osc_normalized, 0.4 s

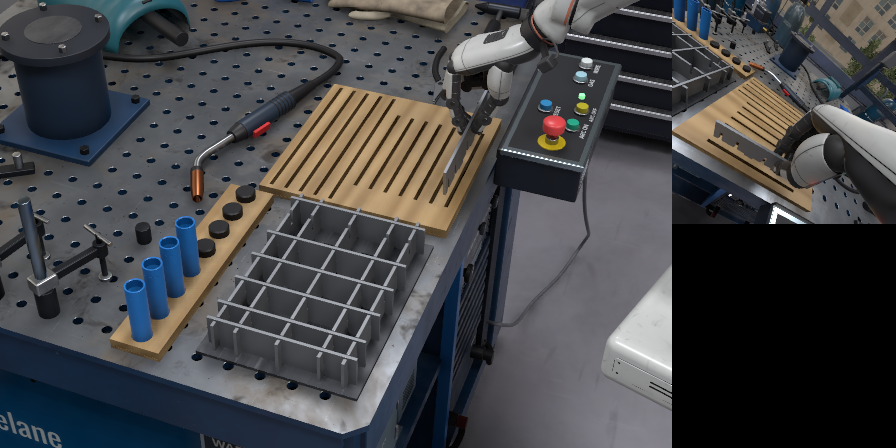R 596 -96 96, 5 1 -100, 96 29 5, 0, tips 21 56 176, 34 77 178, 8 76 178, -14 59 80, -31 59 73. Base. Camera -189 1246 1129, 49 -60 -63, -78 -63 0

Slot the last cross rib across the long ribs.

[0.008, 0.058, 0.219, 0.000, 0.000, 0.000, 1.00, 0.000, 0.000, 0.000, 0.000, 0.000, 0.000, 0.000, 0.000, 0.000, 0.000, 0.000, 0.000, 0.000, 0.000, 0.000, 0.000, 0.000, 0.000]
